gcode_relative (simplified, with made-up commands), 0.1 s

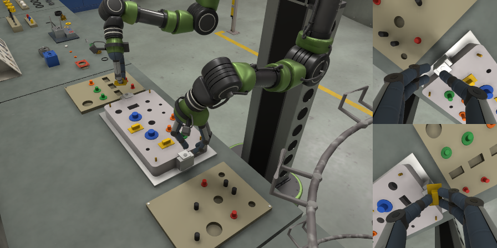R 519 -236 108, 0 0 -100, -44 -90 0, 8, tips 0 -12 145, 12 13 146, -12 13 146. L 497 187 94, -1 1 -100, 65 -76 -2, 16, tips 0 17 146, 12 -16 147, -12 -16 146. Base. Camera 849 680 668, -43 -64 -64, -83 56 0

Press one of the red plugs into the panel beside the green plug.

T1 G91 G1 X0.6 Y14.2 Z-0.3 A0.0 B0.0 C4.1 S0.0
T2 G91 G1 X1.4 Y13.1 Z-1.7 A-0.2 B-0.1 C0.0 S15.8
